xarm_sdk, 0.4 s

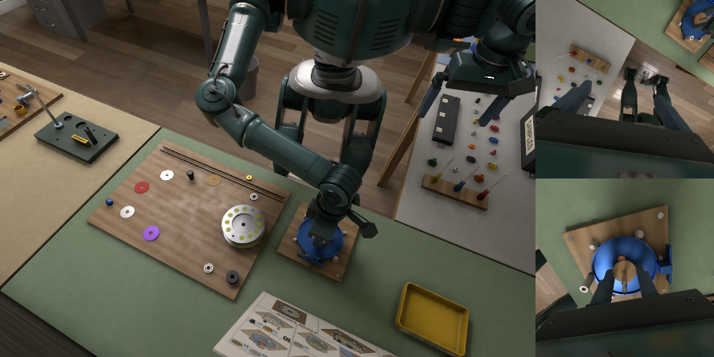R 479 8 35, 0 0 -100, 97 -26 0, 38. L 279 221 276, 0 0 -100, 0 -100 0, 110. Base. Camera 802 -73 681, -58 -10 -81, -19 98 2
right.set_servo_cartesian([479.0, 7.8, 35.3, 179.9, 0.1, 75.1])
right.set_gripper_position(292)
left.set_servo_cartesian([278.7, 221.5, 276.4, -180.0, 0.0, 0.0])
left.set_gripper_position(850)
base.move(0.0, 0.0, 0.0)

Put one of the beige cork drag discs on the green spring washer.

right.set_servo_cartesian([478.9, 7.9, 35.5, 179.9, 0.1, 75.1])
right.set_gripper_position(371)
left.set_servo_cartesian([278.7, 221.7, 276.3, -180.0, 0.0, 0.0])
base.move(-0.2, 0.0, 0.0)
